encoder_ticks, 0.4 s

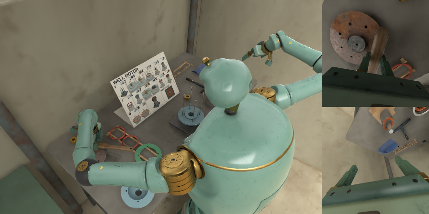R joints 77 125 -58 118 -108 70 -172, 342 -609 300, 55 -27 -79, 44 90 0, 110. L joints 79 45 -74 75 109 -105 -78, 576 325 47, 0 -1 -100, 64 -77 1, 29. Torso joints 278. Base. Camera -131 476 952, 55 -45 -70, -65 -76 -1
2919,3472,1384,3391,815,2846,89,110,2946,2557,1205,2907,3286,854,1163,29,278,0,0,2048

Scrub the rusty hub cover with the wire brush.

2918,3471,1387,3392,813,2848,91,110,2949,2516,1222,2778,3271,864,1070,1,278,0,0,2048
